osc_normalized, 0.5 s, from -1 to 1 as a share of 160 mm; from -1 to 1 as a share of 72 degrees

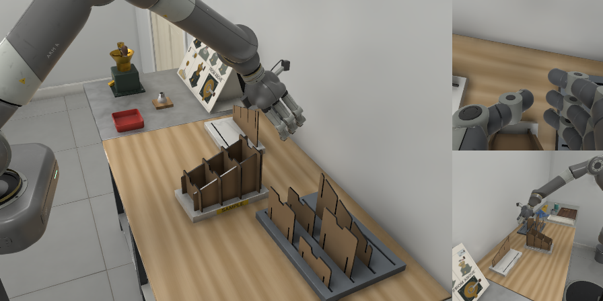R 746 285 203, 49 8 -87, 32 -94 9, 16, tips 0 -4 172, 30 34 179, 0 35 179, -30 34 178. Camera 415 -767 825, 13 83 -55, 99 -16 -1

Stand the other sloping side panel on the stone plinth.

[0.116, -0.424, 0.006, 0.134, 0.043, -0.385, 0.79, 0.000, 0.000, 0.000, 0.000, 0.000, 0.000, 0.000, 0.000, 0.000, 0.000, 0.000, 0.000]
